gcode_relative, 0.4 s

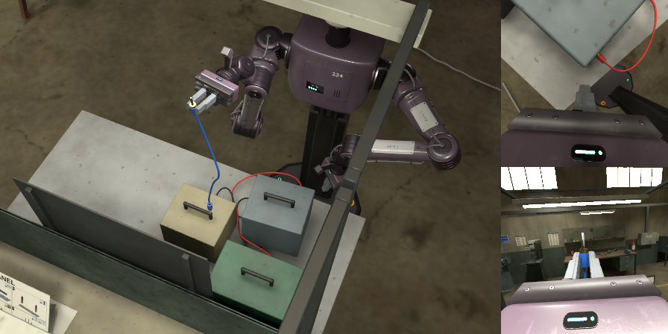R 624 -238 858, 95 -21 21, -21 -98 0, 17. L 330 99 186, 15 -19 -97, -77 -64 0, 0. Base. Camera 1442 220 2046, -50 -19 -85, -36 93 0

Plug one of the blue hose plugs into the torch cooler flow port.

T1 G91 G1 X0.3 Y-0.3 Z-0.1 A0.0 B0.0 C0.0 S0.2
T2 G91 G1 X0.9 Y-43.4 Z0.8 A-0.1 B-0.2 C13.7 S0.1
